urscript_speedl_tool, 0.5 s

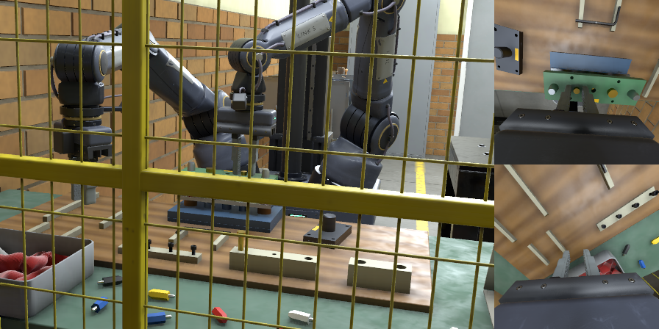R -268 271 1025, 1 100 0, 71 0 -70, 26. L 4 256 1218, -1 100 1, -97 -1 26, 20. Base. Camera 376, 1 20 98, 100 -4 0

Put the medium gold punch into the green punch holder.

speedl(in_tool([0.000, 0.000, 0.000, 0.00, 0.00, 0.00]), a=5) # right
rq_move(195) # right
speedl(in_tool([0.053, -0.013, -0.062, 0.00, 0.00, 0.00]), a=5) # left
rq_move(198) # left
set_base([0.000, 0.000, 0.000])
